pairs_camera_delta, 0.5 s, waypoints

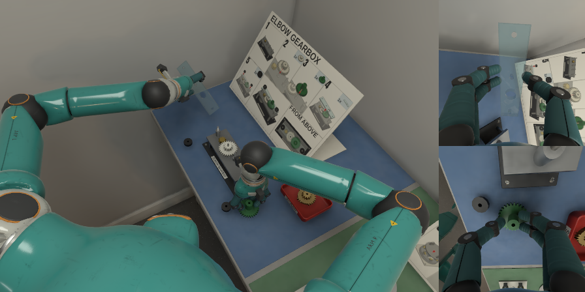R 80 158 948, -1 57 82, 88 -38 28, 22, tips 0 -20 146, 12 19 147, -12 20 147. L -77 -192 1068, 35 -27 90, 74 -51 -44, 34, tips 0 26 145, 12 -26 146, -12 -25 146. Base. Camera 895, -1 -58 -81

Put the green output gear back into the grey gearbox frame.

R: position x=+0 y=+0 z=+0 grip=-22 thumb thumb_x=+0 thumb_y=+5 thumb_z=+0 index index_x=+0 index_y=-10 index_z=+0 middle middle_x=+0 middle_y=-6 middle_z=+0 | L: position x=+0 y=+0 z=+0 grip=-15 thumb thumb_x=+0 thumb_y=-21 thumb_z=-8 index index_x=+0 index_y=+16 index_z=-5 middle middle_x=+0 middle_y=+18 middle_z=-6
